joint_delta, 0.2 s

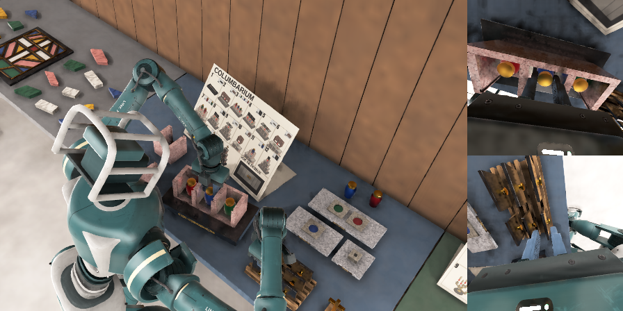R joints 133 73 -113 127 -70 98 -52, 329 -295 117, 0 0 -100, -96 -26 0, 23. L joints 126 16 -107 112 -59 73 -68, 338 7 100, 1 0 -100, 43 -90 0, 28. Torso joints 255. Base. Camera -144 -752 1308, 39 53 -75, 83 -56 4

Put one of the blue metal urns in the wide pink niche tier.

L498498499501498498502492 B500500500
